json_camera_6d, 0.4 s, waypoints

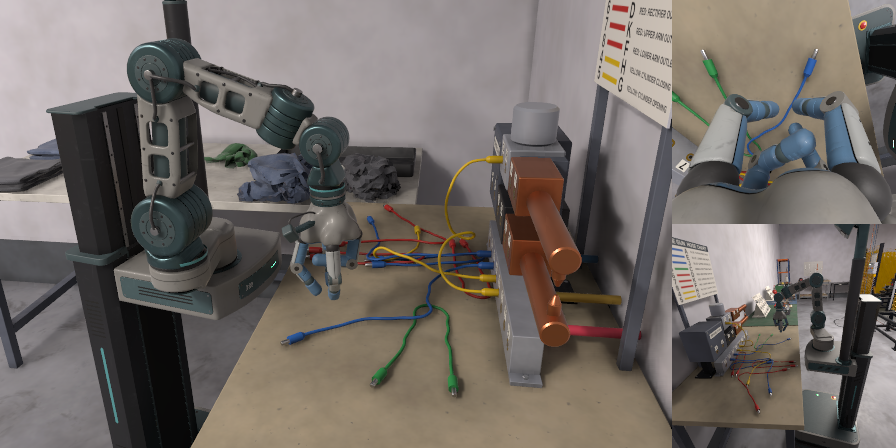R -6 108 1031, 4 92 38, -11 -37 92, 26, tips 0 -22 157, 28 0 157, 0 23 158, 23 0 98. Base. Camera 601, -2 -93 -38
{"arm": {"position": [-0.006, 0.108, 1.031], "rotation": [-0.993, 0.082, -0.081, -0.106, -0.374, 0.921], "gripper": 0.026, "thumb": [0.000, -0.022, 0.157], "index": [0.028, 0.000, 0.157], "middle": [0.000, 0.023, 0.158], "ring": [0.023, 0.000, 0.098]}, "base": [0.000, 0.000, 0.000]}

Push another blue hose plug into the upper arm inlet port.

{"arm": {"position": [-0.058, 0.135, 1.040], "rotation": [-0.825, 0.200, -0.529, -0.566, -0.305, 0.766], "gripper": 0.026, "thumb": [0.000, -0.023, 0.157], "index": [0.029, 0.000, 0.158], "middle": [0.000, 0.022, 0.158], "ring": [0.023, 0.000, 0.099]}, "base": [0.000, 0.000, 0.000]}
